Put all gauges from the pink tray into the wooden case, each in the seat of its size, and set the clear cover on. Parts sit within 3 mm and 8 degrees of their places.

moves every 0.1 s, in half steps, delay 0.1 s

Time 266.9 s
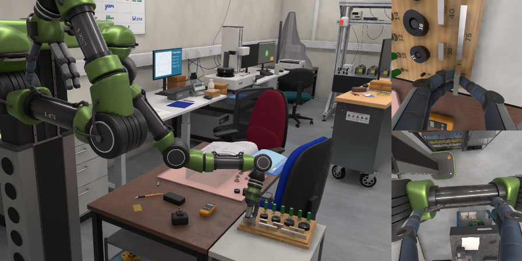C517 R415538471500600500587500451126t500425646i512574647m488574647e459561446 L564697590499599515455513412003t500511645i512490646m488490646e487627593

L507510496509500522500
L504508496508500515500
hold
hold
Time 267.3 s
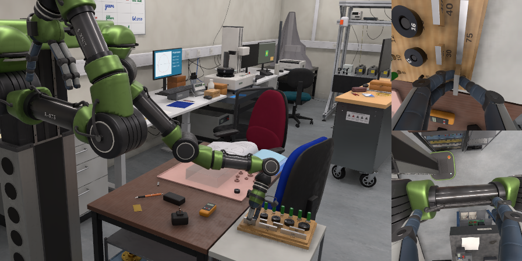C517 R415538471500600500587500451126t500425646i512574647m488574647e459561446 L565699589488597519454511412003t500511645i512490646m488490646e496620592

hold
hold
hold
Lt500487494i500513494m500513494
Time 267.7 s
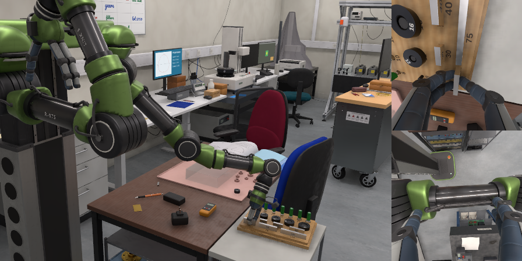C517 R415538471500600500587500451126t500425646i512574647m488574647e459561446 L565699589488597519454512412003t500511645i512490646m488490646e496620592

Lt500495498i500504498m500505498
Lt500501500i500499500m500499500
Lt500502500i500498500m500498500
Lt500503500i500497500m500497500
hold
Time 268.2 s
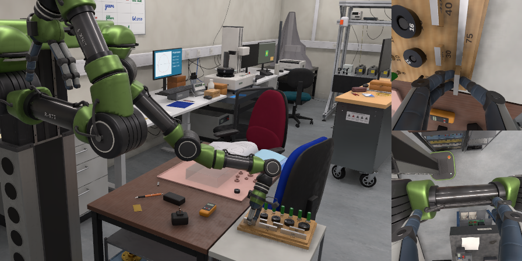C517 R415538471500600500587500451126t500425646i512574647m488574647e459561446 L565699589488597519454512412008t500513645i512488647m488488646e496620592

Lm500498500
Li500498500m500498500
Lt500501500
hold
Li500499500m500499500
hold
L499494501
L499476507500496500500
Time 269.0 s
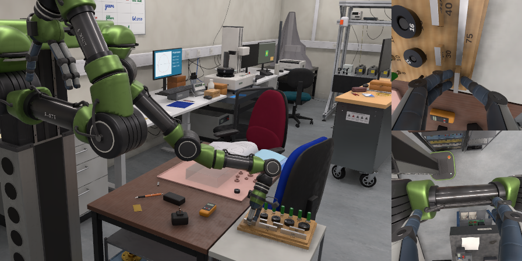C517 R415538471500600500587500451126t500425646i512574647m488574647e459561446 L565699589488597519454512412014t500516645i512485647m488485646e496620592

L496454519499490499500
L495442553497472497500
L492442588496452496500
L490454622494434495500
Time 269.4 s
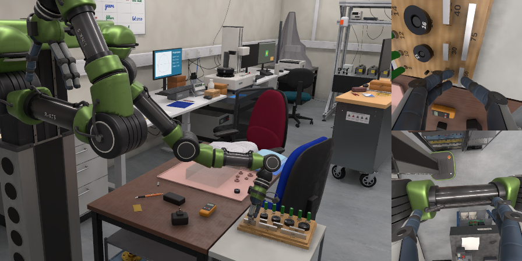C517 R415538471500600500587500451126t500425646i512574647m488574647e459561446 L565692594487598517461511409014t500516645i512485647m488485646e493622596

L489468640494422492500t500505500i500495500m500495500
L490480649495418490500t500513500i500488500m500488500
L489490653497414489500
L489494653497414489500i500492500m500492500
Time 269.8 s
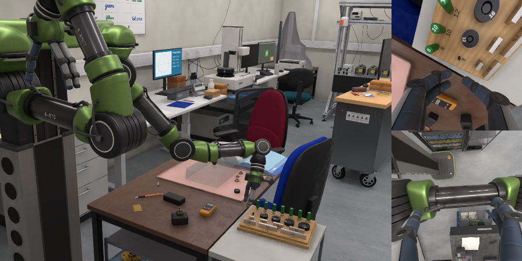C517 R415538472500600500587500451126t500425646i512574647m488574647e459561446 L564687618486599508507509401033t500526645i512476647m488476647e487625607

L489496656498414487500
L489496656501414487500
L487500655502414489500
L489504653504414487500
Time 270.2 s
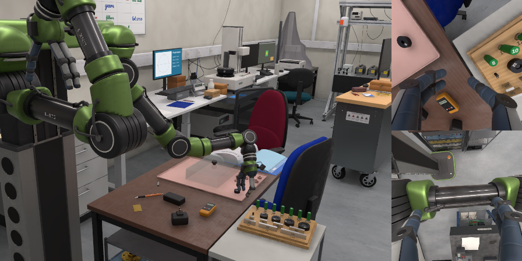C517 R415538471500600500587500451126t500425646i512574647m488574647e459561446 L562687639490599502547506412039t500529645i512473647m488473647e482626617

L488512650505416488500
L488524642507420490500
L490538628507428490500
L492548594507448493500
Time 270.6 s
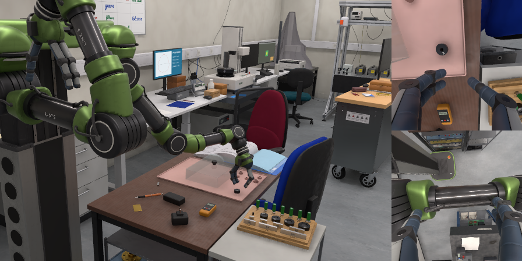C517 R415538472500600500587500451126t500425646i512574647m488574647e459561445 L561691665495600500584504446039t500529645i512472647m488473647e479625624

L495550561504466496500
L495538531
hold
hold
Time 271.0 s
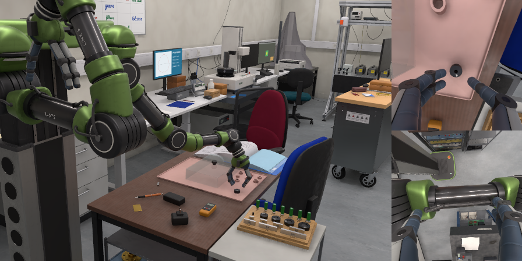C517 R415538472500600500587500451126t500425646i512574647m488574647e459561445 L560698673497600500591503459039t500529645i512472647m488472647e479623628

hold
R496500499 L497500497501500499500
hold
hold
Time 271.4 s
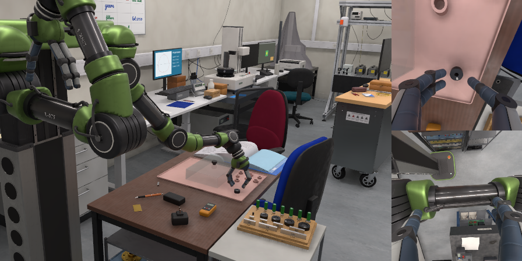C517 R415538471500600500587500451126t500425646i512574647m488574647e459561445 L560698673497600501591503459039t500529645i512472647m488472647e479623628

L499514499
L497530497
L497538497
L496536499
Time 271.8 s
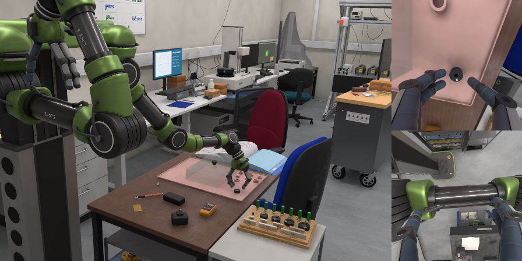C517 R415538471500600500587500451126t500425646i512574647m488574647e459561445 L560701673497600501591503459039t500529645i512472647m488472647e480622628

L496524499
hold
hold
Lt500497500i500504500m500504500
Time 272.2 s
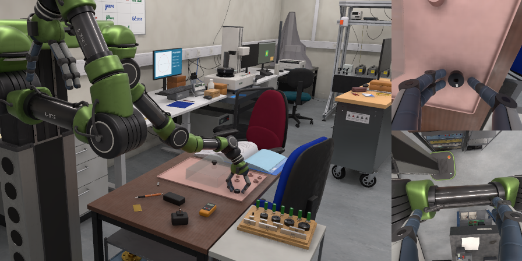C517 R415538471500600500587500451126t500425646i512574647m488574647e459561445 L560705673497600501591503459039t500529645i512472647m488472647e481621629

Lt500496500i500505500m500505500
L497498500501500501500i500505500m500505500
Lt500496500i500505500m500505500
Lt500496500i500505500m500505500
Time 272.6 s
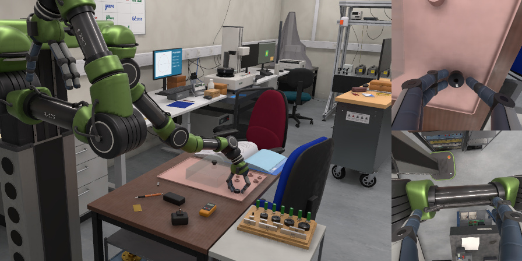C517 R415538471500600500587500451126t500425646i512574647m488574647e459561445 L560705673497600502591503459030t500525645i512478647m488478647e481621629

Lt500496500i500505500m500505500
Lt500496501i500505500m500505500
Lt500501500i500501500m500501500
Lt500495498i500504498m500504498
Lt500488495i500509496m500509496
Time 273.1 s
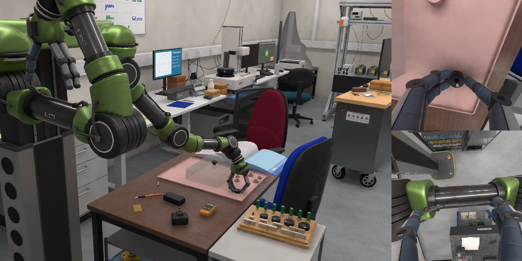C517 R415538471500600500587500451126t500425646i512574647m488574647e459561446 L560705673497600502591504459024t500523645i512481647m488481647e481621629

L499498499t500484494i500512496m500512496
L499494499m500511496
L499490499
L499484499
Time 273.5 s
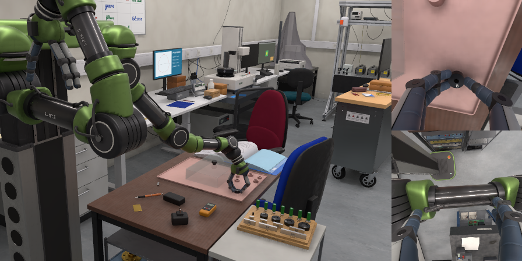C517 R415538471500600500587500451126t500425646i512574647m488574647e459561445 L560705673497600502591504459021t500521644i512482646m488482646e481621629

L499478499
L497472500
L497470500
L497476500
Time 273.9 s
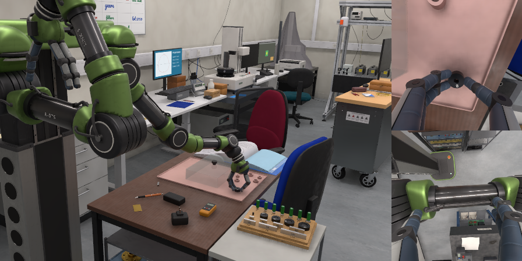C517 R415538471500600500587500451126t500425646i512574647m488574647e459561445 L560702673497600502591504459021t500521644i512482646m488482646e480623628

hold
hold
hold
hold
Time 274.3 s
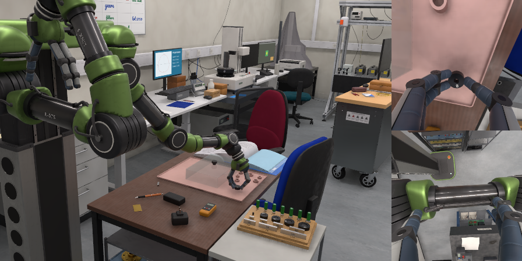C517 R415538471500600500587500451126t500425646i512574647m488574647e459561445 L560700673497600502591504459021t500521644i512482646m488482646e479623628

L498474493500502500500
L499454483500506500500
L504436457500512500500
L507432428500520500500
L512438399500528500500
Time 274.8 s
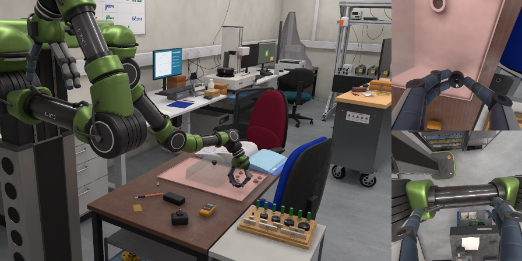C517 R415538472500600500587500451126t500425646i512574647m488574647e459561445 L561694669497600502590504456021t500521644i512482646m488482646e478626624

L514448379500536500500
L516462368500540500500
L518476361500540500500
L519486359497540500500
